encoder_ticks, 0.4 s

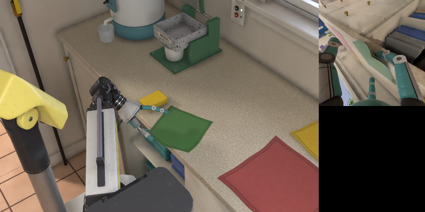R joints 29 4 4 -49 -112 -12, 279 -320 924, -67 -42 -61, 72 -57 -40, 112, tips 0 -87 145, 18 11 147, -73 42 146. Torso joints 594. Camera -737 270 2114, 63 -39 -67, -57 -82 -6
2375,4,4,1494,768,1916,112,0,-87,145,18,11,147,-73,42,146,594

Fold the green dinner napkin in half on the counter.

2375,4,4,1495,768,1916,83,0,-59,152,18,11,147,-56,32,152,594
